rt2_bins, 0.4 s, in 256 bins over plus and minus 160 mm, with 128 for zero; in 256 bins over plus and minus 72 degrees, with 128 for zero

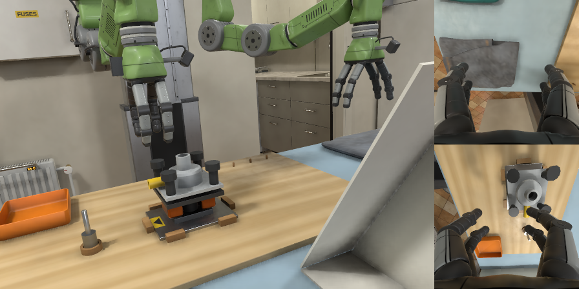R 517 -172 167, -1 0 -100, 100 -4 -1, 76, tips 18 -50 147, 18 42 147, -18 42 147, -18 -42 147. L 478 386 153, 0 0 -100, 0 -100 0, 126, tips 18 74 147, 18 -74 147, -18 -74 147, -18 74 147. Base. Camera 1091 -290 280, -89 38 -25, 41 91 -9

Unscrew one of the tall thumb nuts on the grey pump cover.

0 138 126 117 128 129 78 163 128 137 128 128 116 128 128 116 128 128 140 128 128 128 128 128 128 128 0 128 128 128 128 128 128 128 128 128 128 128 128 128 128 128
